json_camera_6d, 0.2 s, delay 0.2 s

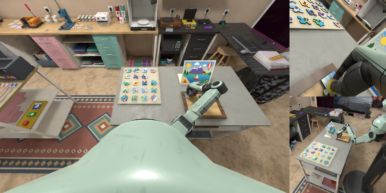R 392 -22 852, -1 52 85, -42 -78 47, 0, tips 20 43 148, 22 68 150, 8 54 76, -14 51 68. Base. Head 0 57. Camera 755, -1 -54 -84
{"arm": {"position": [0.392, -0.022, 0.852], "rotation": [-0.905, 0.359, -0.227, -0.425, -0.776, 0.466], "gripper": 0.000, "thumb": [0.020, 0.043, 0.148], "index": [0.022, 0.068, 0.150], "middle": [0.008, 0.054, 0.076], "ring": [-0.014, 0.051, 0.068]}, "base": [0.000, 0.000, 0.000], "head": [0.000, 1.000]}

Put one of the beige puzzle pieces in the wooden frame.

{"arm": {"position": [0.391, -0.017, 0.849], "rotation": [-0.902, 0.363, -0.231, -0.431, -0.774, 0.464], "gripper": 0.000, "thumb": [0.022, 0.056, 0.144], "index": [0.024, 0.055, 0.146], "middle": [0.008, 0.054, 0.076], "ring": [-0.014, 0.051, 0.067]}, "base": [0.000, 0.000, 0.000], "head": [-0.001, 1.000]}
